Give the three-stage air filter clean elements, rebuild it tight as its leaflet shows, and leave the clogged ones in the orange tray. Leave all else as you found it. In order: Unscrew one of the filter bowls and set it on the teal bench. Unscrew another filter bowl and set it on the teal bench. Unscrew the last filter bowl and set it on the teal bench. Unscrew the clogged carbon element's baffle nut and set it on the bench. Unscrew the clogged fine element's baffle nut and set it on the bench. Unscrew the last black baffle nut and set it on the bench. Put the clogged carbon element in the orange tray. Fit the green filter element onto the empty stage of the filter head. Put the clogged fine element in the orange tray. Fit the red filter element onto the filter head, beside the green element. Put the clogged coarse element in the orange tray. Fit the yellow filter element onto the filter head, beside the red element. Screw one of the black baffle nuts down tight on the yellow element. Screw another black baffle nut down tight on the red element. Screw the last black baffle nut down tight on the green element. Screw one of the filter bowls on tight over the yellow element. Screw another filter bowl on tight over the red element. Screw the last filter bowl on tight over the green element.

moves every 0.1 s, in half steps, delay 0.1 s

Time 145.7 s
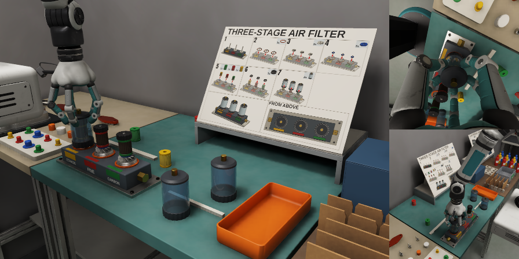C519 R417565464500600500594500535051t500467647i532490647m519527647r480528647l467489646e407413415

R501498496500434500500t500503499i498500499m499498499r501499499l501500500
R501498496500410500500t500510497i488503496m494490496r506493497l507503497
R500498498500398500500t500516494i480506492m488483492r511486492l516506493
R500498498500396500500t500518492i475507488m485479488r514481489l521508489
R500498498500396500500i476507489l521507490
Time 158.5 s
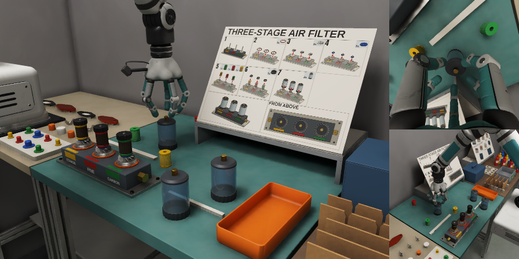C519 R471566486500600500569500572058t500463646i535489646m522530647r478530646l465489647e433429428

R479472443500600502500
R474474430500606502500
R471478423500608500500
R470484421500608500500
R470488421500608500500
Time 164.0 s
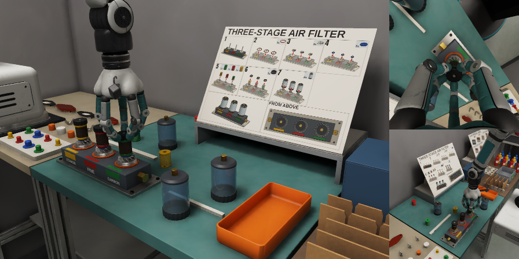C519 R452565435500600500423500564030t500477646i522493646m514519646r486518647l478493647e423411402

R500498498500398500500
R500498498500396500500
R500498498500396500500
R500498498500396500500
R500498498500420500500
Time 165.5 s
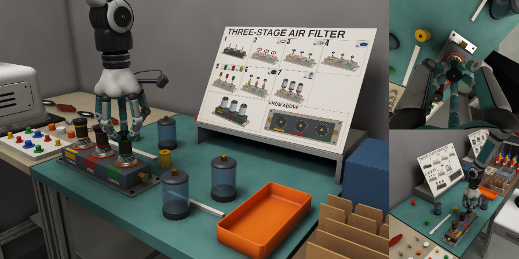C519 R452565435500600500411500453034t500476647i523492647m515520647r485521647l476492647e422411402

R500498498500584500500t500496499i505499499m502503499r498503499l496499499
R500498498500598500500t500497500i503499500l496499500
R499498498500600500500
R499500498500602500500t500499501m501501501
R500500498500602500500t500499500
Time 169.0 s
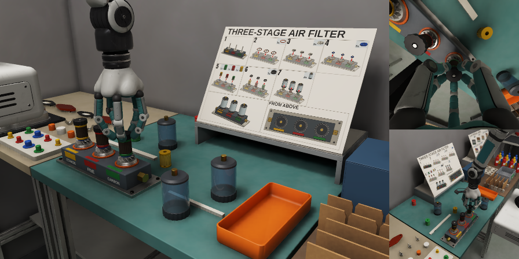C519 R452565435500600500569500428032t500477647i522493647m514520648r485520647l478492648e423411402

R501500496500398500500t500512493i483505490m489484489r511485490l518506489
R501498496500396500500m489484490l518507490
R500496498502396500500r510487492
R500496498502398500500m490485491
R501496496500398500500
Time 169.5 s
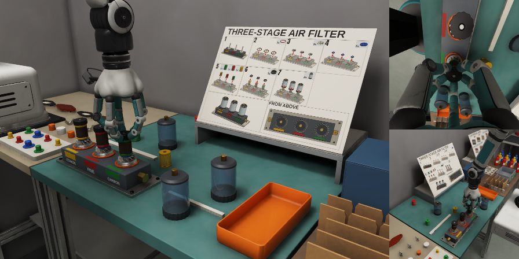C519 R452565435500600500599500516029t500477646i521493646m513518646r487518645l479492646e423411402

R500496498500396500500
R500496498500396500500
R501496496500396500500
R500496498500396500500
R500496498500398500500
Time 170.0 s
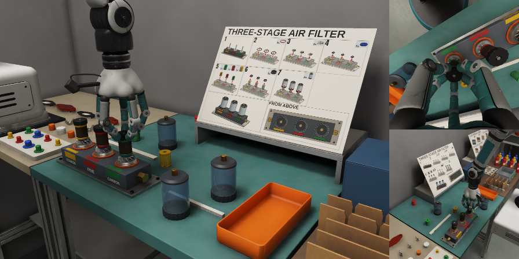C519 R452565435500600500542500591029t500477646i521493646m513518646r487518645l479493646e423411402

R500496498500398500500
R500496498502396500500
R500496498502396500500
R500496498500396498500
R500496498500396498500
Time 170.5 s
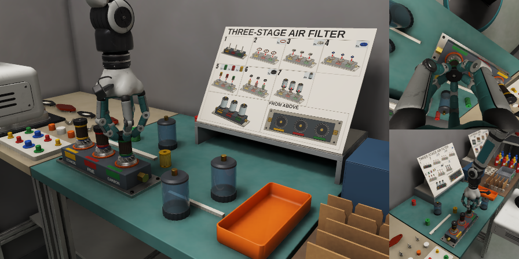C519 R452565435500600500448500585029t500477646i521493646m513518646r487518645l479493646e423411402

R500496498500396500500
R500496498500398500500r509487492
R500496498500398500500l517507490
R500496498500396500500i483504490
R500496498500396500500
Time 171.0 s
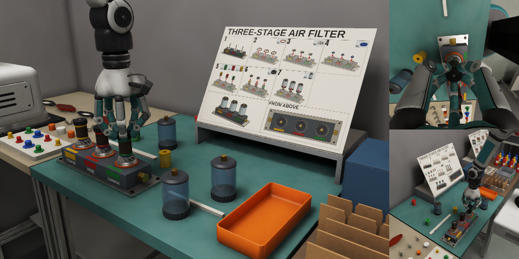C519 R452565435500600500400500504029t500478646i521493646m513518646r487518645l479493646e422411402

R500496498500402500500
R500496498500436500500
R500496498500476500500
hold
hold
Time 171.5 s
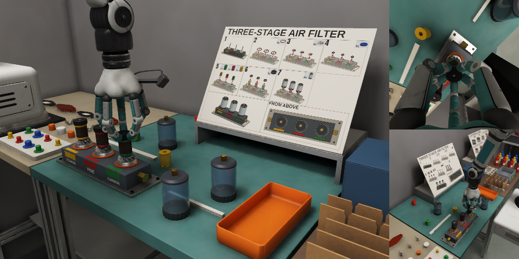C519 R452565435500600499415500448029t500478646i521493646m513518646r487518645l479493646e423411402

R500496498502502500500t500507497i490502495m494491495r505492496l510504495
R500496498502504500500t500501500i499500500m499499500r500499500l501500500
R500496498500506500500t500499500i501500500m500501500r499500500l499500500
R500498498500506500500r499500500
R500498498500506500500t500499499i500500499m500500499r500500499l500500499
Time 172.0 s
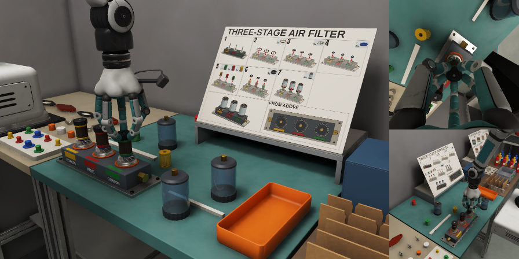C519 R452565435500600500413500451032t500476646i523492647m514520647r486520646l477493647e422411402

R499498498500514500500i501500499m500500499r499500499l499499499
R499498498500548500500t500497499i503499499m502502499r498502499l497498499
R501498496500584500500t500497500i503499500m502503500r498503500l497499500
R501500496500598500500r499502500
R499500498500602500500m501502500l498500501
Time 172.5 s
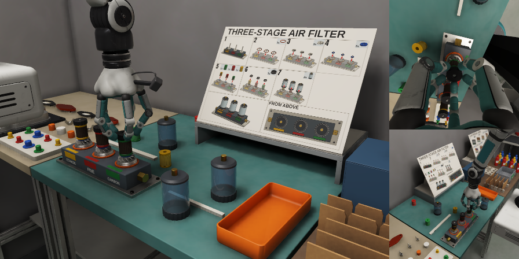C519 R452565435500600500400500494038t500473645i526492646m516522646r484522645l474492646e422411402

R499498498500602500500t500499501i501500501r500500501
R500498498500602500500r499501501
R500498498500602500500t500499501
R500500498500602500500i501500500
R499500498500602500500
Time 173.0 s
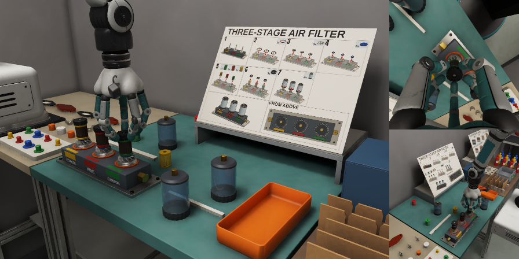C519 R452565435500600500439500579041t500472647i527491647m517523646r483523646l473492647e422411402

R499498498500602500500
R500498498500602500500
R501498496500600500500
R501498496500600500500
R500498498502602500500
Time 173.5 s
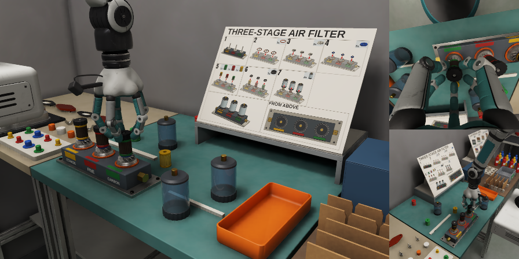C519 R452565435500600500530500595041t500471647i528491647m517523646r483523646l473492647e422411402

R500500498502602500500
R499500498500602500500
R499498498500602500500
R500498498500602500500
R500498498500602500500
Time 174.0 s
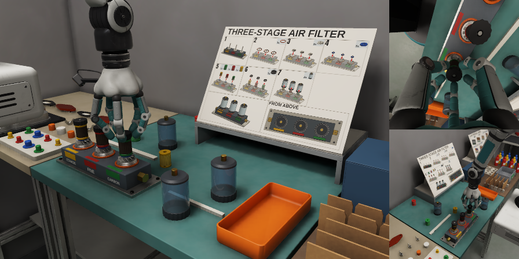C519 R452565435500600500596500529041t500471647i528491647m517523646r483523646l473492647e422411402

R500498498500602500500
R500498498502602500500
R500500498502602500500
R499500496500602500500
R499498496500598500500
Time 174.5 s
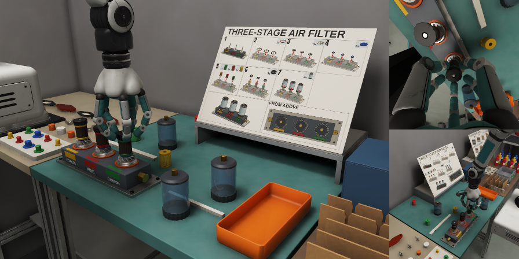C519 R452565435500600500578500437041t500471647i528491647m517523646r483523646l473492647e422411402

R500498498500566500500
R500498498500526500500
hold
hold
R500500498500496500500t500501500i499500500l501500500
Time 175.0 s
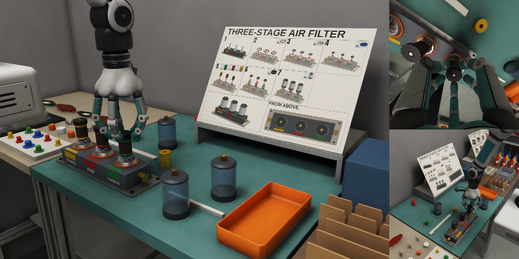C519 R452565435500600500547500412041t500471647i528491647m517523646r483523646l473492647e422411402

R500500498500492500500t500505500i496501500m497497500r502497500l505501500
R500498498500490500500t500505500i495501500r503496500
R499498498500488500500t500505500i495501500m497496500l505502500
R499498498500478500500t500501500i495502500m497496500r503496500l501500500
R500498498500462500500t500502499i499500500m500499500r500499500l502501499
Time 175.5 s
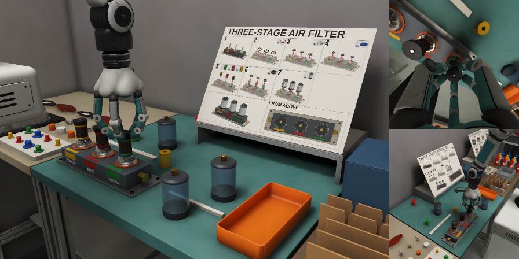C519 R452565435500600500555500417034t500476647i524492647m515521647r485520647l477492647e422411402

R501498496500434500500t500506497i493502497m496494497r504494497l509503496
R500500498502410500500t500512495i486504493m492488493r509489493l516506492
R500498498502400500500t500515493i482506490m490485490r512485490l519507489
R501498496500396500500i482505490
R500498498500396500500l518507490
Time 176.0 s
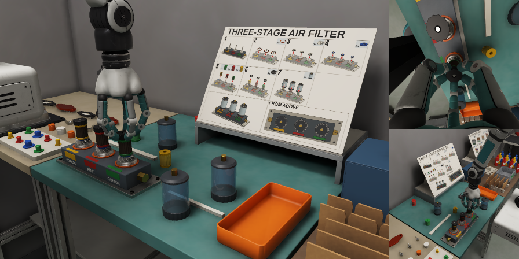C519 R452565435500600500597500476031t500477647i522493646m513519646r486519646l478492646e422411402

R500496498500396500500r511487491
R500496498500396500500i483504491
R500498498500398500500
R500498498500398500500
R500496498500396500500
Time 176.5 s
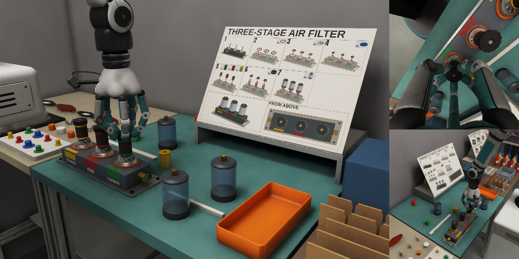C519 R452565435500600500574500568030t500477647i522493646m513519646r486519646l478492646e422411402

R500496498502396500500
R500498498502396500500l517508490
R500496498500396500500
R500496498500396500500
R500498498500398500500
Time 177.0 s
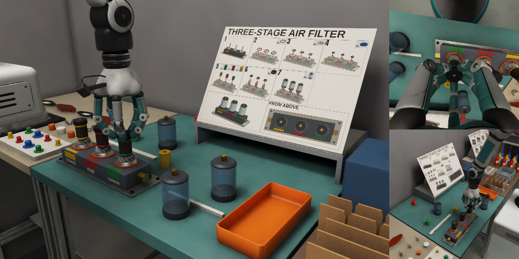C519 R452565435500600500484500599030t500477647i522493646m513519646r486519646l478492646e422411402

R500496498500398498500
R500496498500396500500i482503491m491485491r512487491l517508491
R500498498500396500500
R500496498500396500500
R499496498500396500500
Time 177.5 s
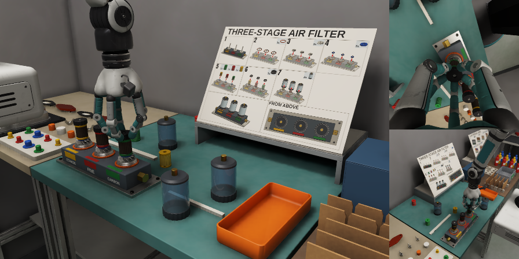C519 R452565435500600500409500541030t500477647i522493646m514519646r487519646l478493646e422411402

R499498498500398500500
R499496498500398500500
R499496498500402500500
R501498496500436500500
R501498496500476500500
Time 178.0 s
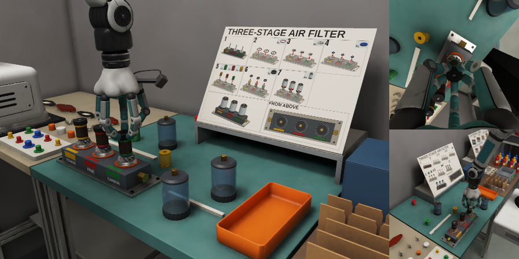C519 R452565435500600500412500452030t500477647i522493646m514519646r487519646l478493646e422411402

hold
hold
R499496498502502500500t500507496i490503495m494492495r506492495l510504495
R499496498500504500500t500501500i499500500m499499500r501499500l501500500
R501498496500506500500t500499500i501500500m500501500r500501500l499500500
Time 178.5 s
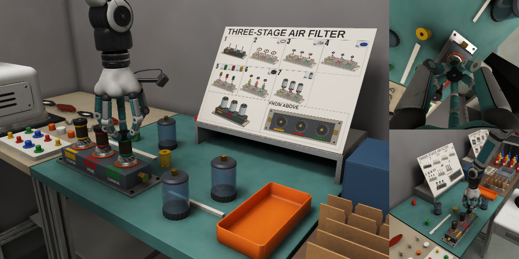C519 R452565435500600500414500449031t500477647i522493646m514520646r486520646l478493647e422410402

R501498496500506502500
R499498498500506500500t500499499m500500499r500500499l500500499
R499498498500514500500i501500499m501500499r500500499l500500499
R500498498500548500500t500496500i504499500m503503500r498503500l497499500
R501498496500584500500t500496500l496499500
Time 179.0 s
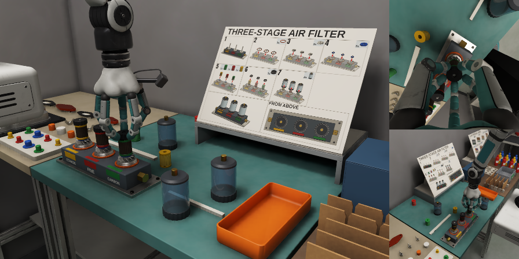C519 R452565435500600500408500460035t500474646i524492646m515521646r486521646l476493647e422410402

R500498498500598500500m501502500r498502500
R500500498500600500500t500499500
R500500498500602500500r499500500
R500498498500602500500m500500501
R499498498500602500500
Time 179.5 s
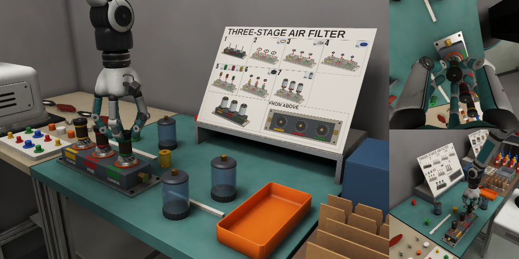C519 R452565435500600500413500550042t500471647i528491647m517523646r483523646l472492647e422411402

R499498498500602500500
R500498498500602500500
R500498498500602500500
R500500498500602500500
R500500498500602498500
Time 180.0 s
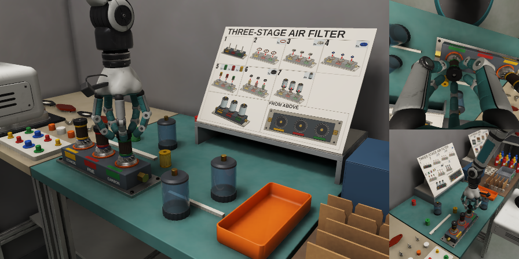C519 R452565435500600500492500600042t500471647i528491647m517523647r483523646l472492647e422410402

R500498498500602498500
R499498496502600500500
R499498496502600500500
R500498498500602500500
R500500498500602500500
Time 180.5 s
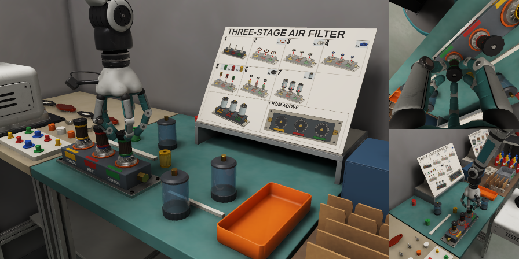C519 R452565435500600500578500563042t500471647i528491647m517523647r483523646l472492647e422410402

R500500498500602500500
R500498498500602500500
R500498498502602500500
R499498498502602500500
R499498496500602500500
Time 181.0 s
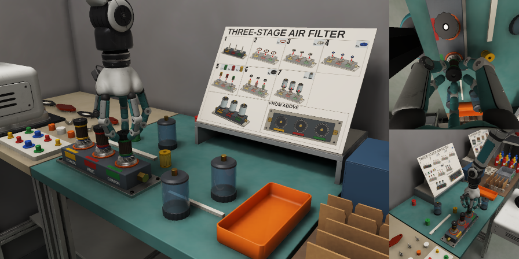C519 R452565435500600500596500471042t500471647i528491647m517523647r483523646l472492647e422410402

R500500498500602500500
R500500498500598500500
R500498498500566500500
R500498498500526500500
hold
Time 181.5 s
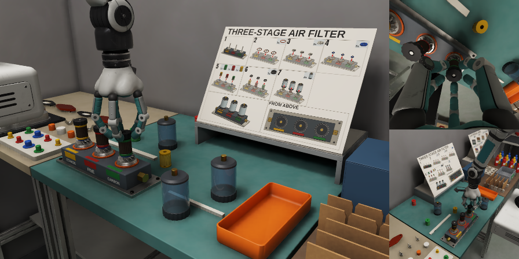C519 R452565435500600500548500412042t500471647i528491647m517523647r483523646l472492647e422410402

hold
R499498498500496500500t500501500i498500500m499499500l501500500
R499498498500492500500t500505500i495502500m497496500r502497501l505501500
R500498498500490500500i495502500m497495500r504494501
R501498496502488500500t500505500i494502500m496495500r503496500l505501500
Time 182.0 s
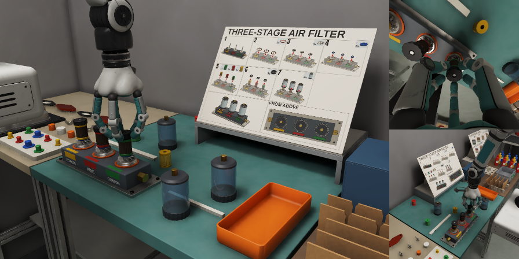C519 R452565435500600499551500414038t500474647i525492647m516521647r484522647l474492647e422410402

R501500496502478500500t500505500i494502500m496495500r504495500l505501500
R500500498500462500500t500501499i498501499m498498499r502498499l501500499
R499500498500434500500t500505497i492502496m495493496r506492496l508503496
R499500498500410500500t500510494i486504491m492487491r510487491l514506492
R500498498500400500500t500513493i481505489m489483489r512484489l518507490
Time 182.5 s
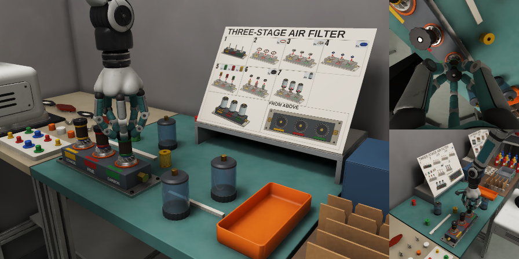C519 R452565435500600500581500441030t500477646i522493647m513519647r486519647l478492646e422410402

R499498498500396500500i482505490
R499496498500396500500t500512494m490485490
R501496496500396500500l516506491
R501498496500396500500
R499496498500398500500
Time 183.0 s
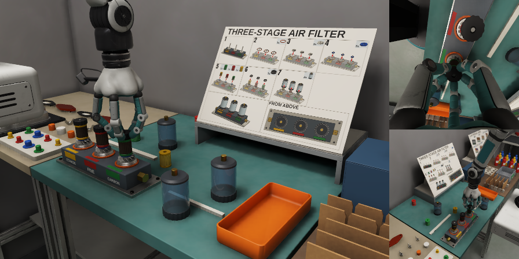C519 R452565435500600500594500535029t500477646i521493646m513518646r487518646l478493646e422411402

R500496498500398500500
R501496496500396500500
R501496496500396500500
R501496496500396500500
R501496496500396500500
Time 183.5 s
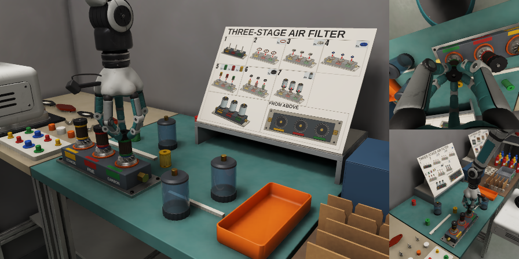C519 R452565435500600500523500597029t500477646i521493646m513518646r487518646l478493646e422410402

R500496498500398500500
R500496498500398500500
R501496496500396500500
R501496496500396500500
R500496498500396500500
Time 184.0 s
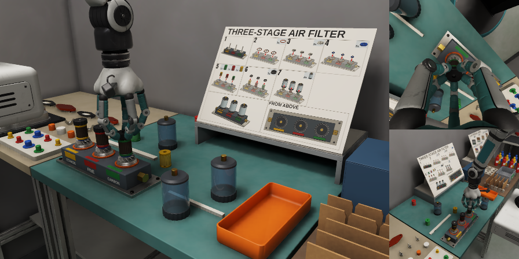C519 R452565435500600500432500573029t500477646i521493646m513518646r487518646l478493646e422410402

R500494498500396500500
R500494498500398500500
R500494498500398500500
R501492496500396500500
R501496496500400500500
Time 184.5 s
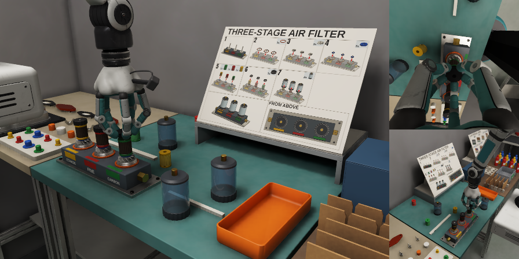C519 R452564435500600500401500484029t500477646i521493646m513518646r487518646l478493646e422410401

R500498498500436500500
hold
R499498498502496500500t500510495i485506492m491487492r508487492l514504493
Rt500508497i488505494m492490494r507489494l511503495
hold
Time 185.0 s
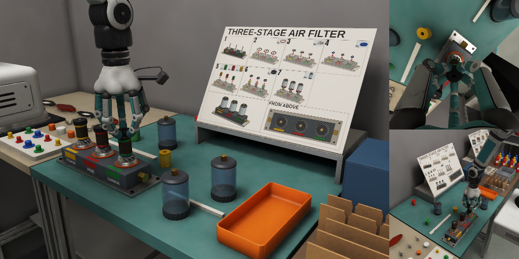C519 R452564435500600500415500447029t500477646i521493646m513518646r487518646l478493646e421410401

hold
hold
R500500498
hold
hold
R500490498
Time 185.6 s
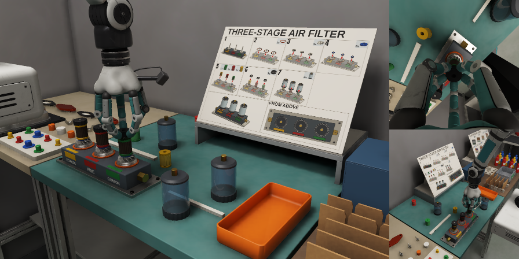C519 R452564435500600500415500448029t500477646i521493646m513518646r487518646l478492646e421410401

R500480498500504500500
R509478498500528500500
R521482499500554500500
R537492501500578500500t500509495i487504493m493488493l512505493
R549504504500596500500t500511494i485505492m492487492r509487492l514506492
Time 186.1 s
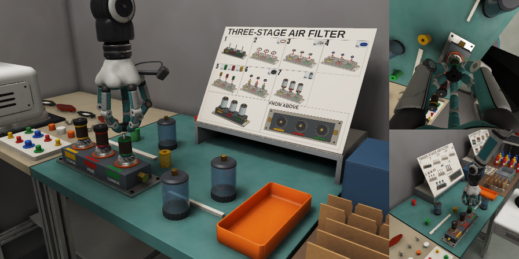C519 R454560435500600500406500467029t500477646i521493646m513518646r486518646l478492646e420409398

R559514504500604500500t500512494i483505491m491486491r510486491l516506492
R568520506500604500500i483506490m490485490r510485490l516506491
R573524505500604500500t500512494
R571528505500604500500r510485491
R567534504500604500500
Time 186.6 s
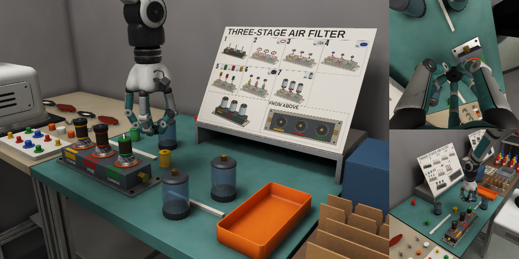C519 R470564437500600500419500558029t500477646i521493646m513517646r487518646l478493646e431414403

R563542505500604498500
R555552503500606498500
R545558503500606498500
R533562502500604500500
R522564501500602500500
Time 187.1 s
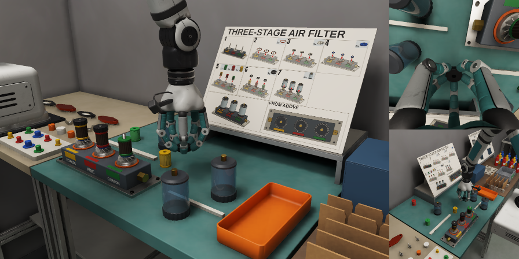C519 R487577439500600500505500600029t500477646i521493646m513517646r487518646l478493646e446426410

R513558499500588498500
R504548499500566498500
R500534498500536498500
R499522498500512500500
R499510498t500510495i485505492m491488493r508487493l514504493
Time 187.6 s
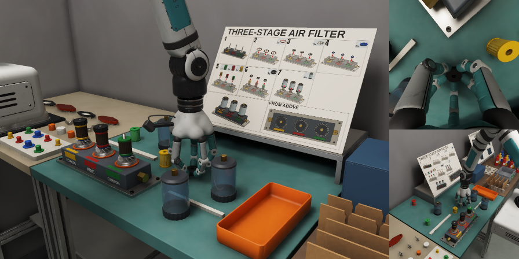C519 R490592440500600500568500573029t500477646i521493646m513517646r487518646l478493646e455437415

Rt500509496i488505494m493490494r506489494l511503495
Ri487505493m492490494r507489494l512504494
Ri488505494r506490495l511504495
Rt500507497i491503496m495492496r505492496l509503496
R500500498500502500500t500502499i497501499m498497499r502497499l503501499
R500500498500504500500t500499500i501500500m501500500r500501500l500500499
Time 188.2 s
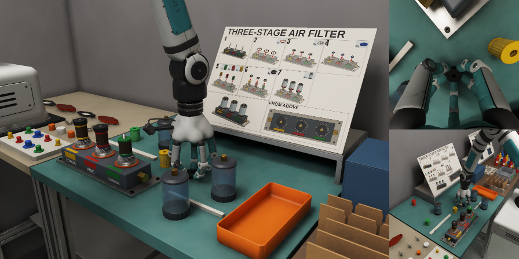C519 R490593440500600500569500572029t500477646i521493646m513518646r487518646l478492646e456438416

R498500500500506500500m500501500l499500500
R498500500500506500500m500501500r499501500
Rt500499500i501500500m501501500l499500500
Rt500497500i503499500m502503500r498503500l497499500
Rt500496500i504499500m503504500r498503500
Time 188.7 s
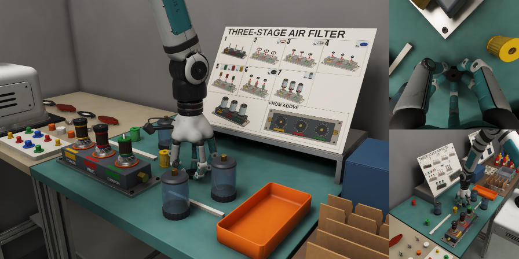C519 R490593440500600500572500570033t500475647i523492647m514519646r486519646l476492646e456438416

Ri504499500r497504500
R500496498t500499500r498502500l500500499
R500484498t500496500i506498500m504506500r496506500l497499500
R499466498500504500500t500493500i507498500m505507500r496507500l493498500
R494440499500526500500t500492500i507498500m504507500r496507500l491498501
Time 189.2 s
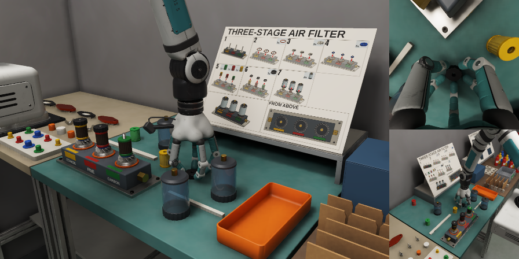C519 R490592440500600500572500570042t500471646i528491646m517523646r483523646l474491646e455437415

R487416501500552500500t500495500
R474408504500574500500
R460412505500586500500
R447426508500590500500i501500500
R436440511500588500500
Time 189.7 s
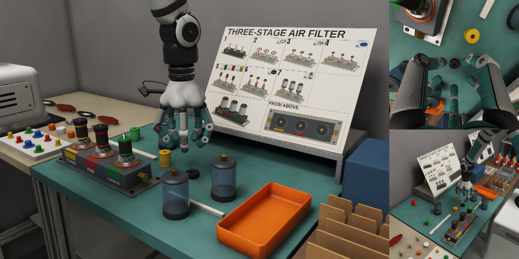C519 R485571441500600500597500524058t500463646i534489646m521530646r479530646l465489647e442422408

R427452513500584502500
R422464514501582502500
R419474513502582500500
R417482513500582500500
R419488513500580502500
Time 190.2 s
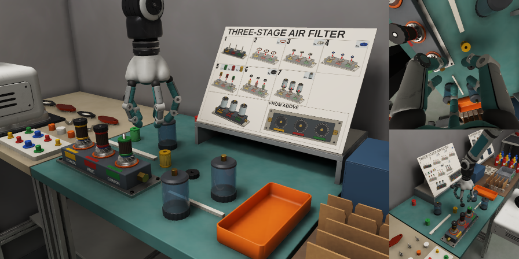C519 R465559444501600500584500446058t500463646i535489646m521530646r479530646l465489647e425412403

R421490512501578502500
R423492512502578500500
R427496511500578500500
R432500510500576502500
R447508508501572502500
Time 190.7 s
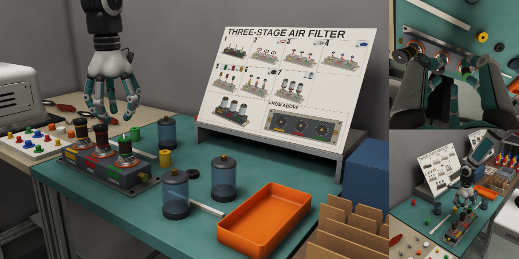C519 R443557448501600500525499403058t500463646i535489646m521530646r479530646l465489647e414408402

R464512504502560500500
R482508500502532500500
hold
R500498498500500502500
R502498499
